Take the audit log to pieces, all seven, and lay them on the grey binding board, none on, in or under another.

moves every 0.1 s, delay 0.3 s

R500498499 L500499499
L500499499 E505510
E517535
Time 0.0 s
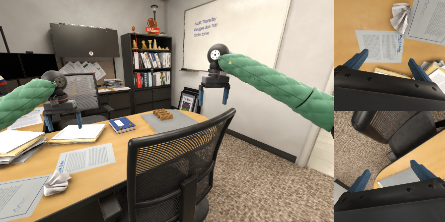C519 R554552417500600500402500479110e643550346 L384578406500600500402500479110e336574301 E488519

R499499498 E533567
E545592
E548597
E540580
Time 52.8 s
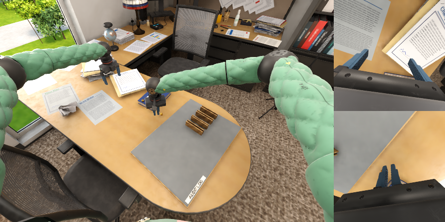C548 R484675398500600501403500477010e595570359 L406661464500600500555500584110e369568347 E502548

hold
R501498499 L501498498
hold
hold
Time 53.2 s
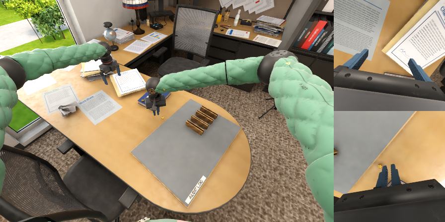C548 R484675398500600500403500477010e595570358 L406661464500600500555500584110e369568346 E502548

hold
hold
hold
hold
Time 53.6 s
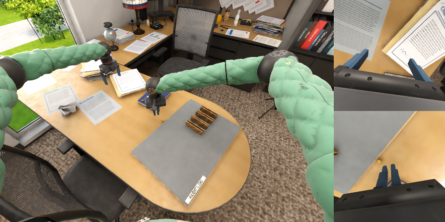C548 R484675398500600500403500477010e595570358 L406661464500600500555500584110e369568346 E502548

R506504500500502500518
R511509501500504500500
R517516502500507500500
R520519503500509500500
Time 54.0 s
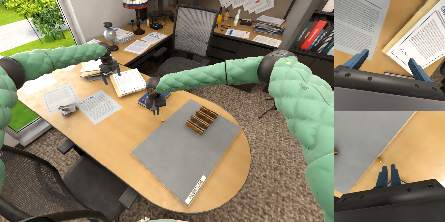C548 R484675398500600500403500477010e595571358 L406661464500600500555500584110e369568346 E502548

R519521503500509500500
R515520502501507500500
R508518500
R503515499500501500500
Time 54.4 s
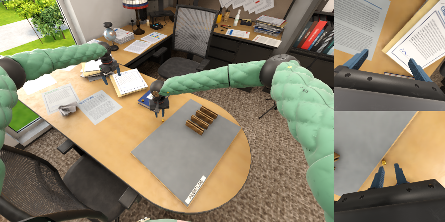C548 R490682399500600500401500486028e598574357 L406661464500600500555500584110e369568346 E502548

R501513499
R501510499
R501505499
hold
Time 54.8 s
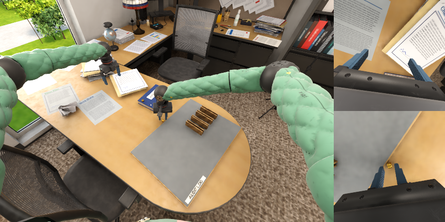C548 R494690399500600500400500493028e599579356 L406661464500600500555500584110e369568346 E502548

hold
R501498499500500500479
hold
hold
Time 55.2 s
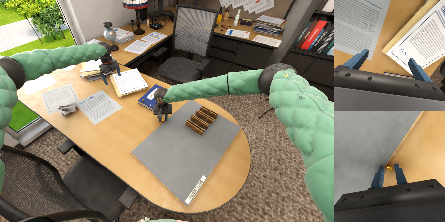C548 R494693400500600500400500493028e599581355 L406661464500600500555500584110e369568346 E502548

hold
hold
hold
hold
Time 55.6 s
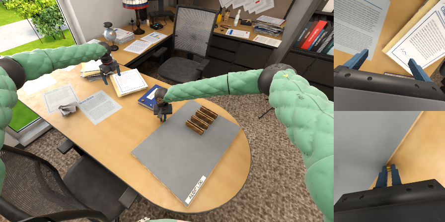C548 R494693400500600500400500493011e599581355 L406661464500600500555500584110e369568346 E502548

hold
R501490498
R501481496501501500500
R503473487500506500500
R506472474500513500500
R508478460500525500500
R509488450500537500500
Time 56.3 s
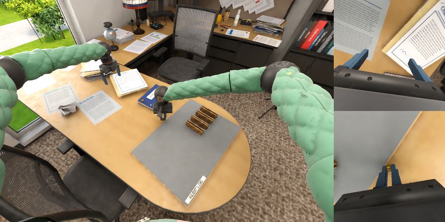C548 R494688398500600501400500494011e600579355 L406661464500600500555500584110e369568346 E502548

R510496446499542501500e518510491
R511499446499544501500e519515489
R510499446499544500500
R510500445500545500500
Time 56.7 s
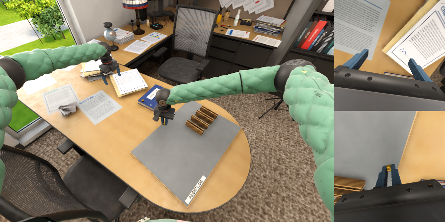C548 R497681381500600501407500536011e609575353 L406661464500600500555500584110e369568347 E502548

R511500445500545500500
R511500444499546500500
R511500444500546500500
R511500444500546500500e515530480
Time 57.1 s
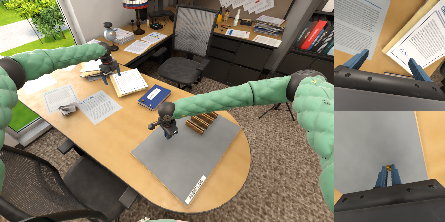C548 R501681358500600501449499586011e619582348 L406661464500600500555500584110e369568347 E502548

R511500442500547500500e516532478
R511500442500547500500e515536475
R511502442500543500500e514538473
R510504449500530500500e510530477
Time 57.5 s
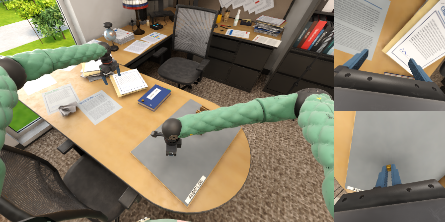C548 R506681335500600501514499599011e627595339 L406661464500600500555500584110e369569347 E502548

R508510457499518500500e507524481
R505517474500508500500e503517487
R503520488500502500500
R501516497
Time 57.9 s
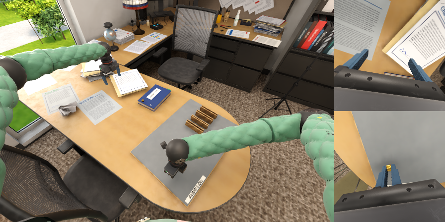C548 R510683312500600501563500578011e633609329 L406661465500600500555500584110e369569347 E502548

R501510499
R501504499
R501500499500500500525
hold
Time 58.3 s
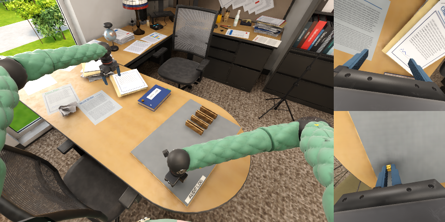C548 R511690307500600500566500575011e633616324 L406661465500600500555500584110e369569347 E502548

hold
hold
hold
hold
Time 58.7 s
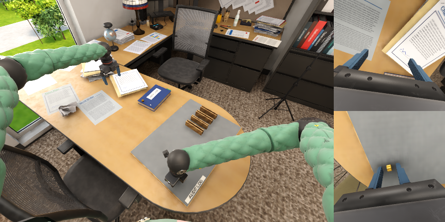C548 R511691307500600500566500575036e633616324 L406661465500600500555500584110e369569347 E502548

hold
hold
R500500498
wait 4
R501497499
R501490499
R500482501
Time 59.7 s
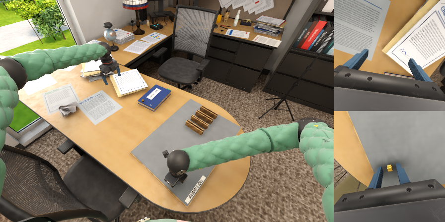C548 R511691307500600500566500575036e633616324 L406661465500600500555500584110e369569347 E502548

R498472506500502500500
R494465514500506500500e497484513
R489469528500512500500e492485515
R483480541500518500500
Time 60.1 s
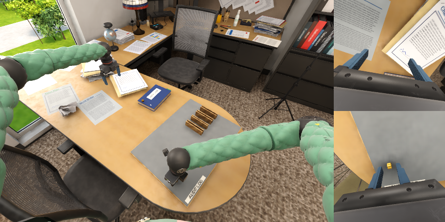C548 R511686308500600500567500575036e633615325 L406661465500600500555500584110e369569347 E502548

R480489551500526500500
R479496554500531500500
R478498555501533500500e479508509
R478498555501534500500e476507510
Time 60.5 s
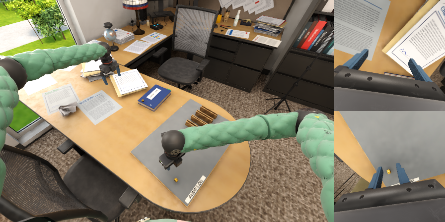C548 R504675325500600500584500554036e628611331 L406661465500600500555500584110e369569347 E502548

R478499554501534500500e473509510
R478499555501534500500
R479499554501533501500
R479499555501533501500
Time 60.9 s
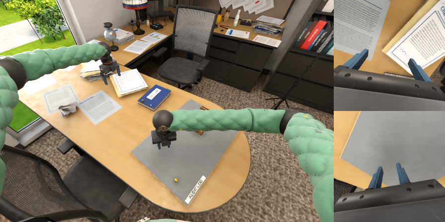C548 R495675346500600500599500512036e621613333 L406661464500600500555500584110e369569347 E502548

R478499556501534500500
R478499556501534500500
R478499555501533500500
R479499555501533500500
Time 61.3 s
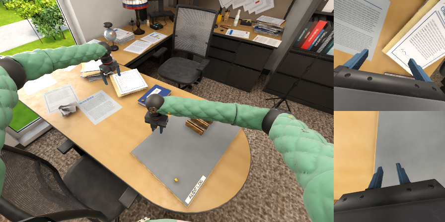C548 R486675370500600499593500463036e610618337 L406661464500600500555500584110e369568347 E502548

R478498555501534500500
R479498554501533500500
R478498556501534500500
R478499554502533500500
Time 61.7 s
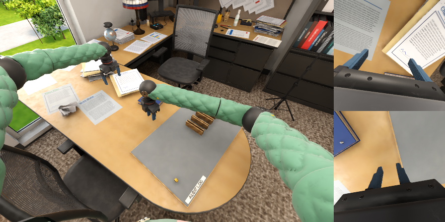C548 R476675394500600499564499423036e593620341 L406661464500600500555500584110e369568347 E502548

R478499555502531500500
R480499551501526500500
R482500546501519500500
R485503537502511500500
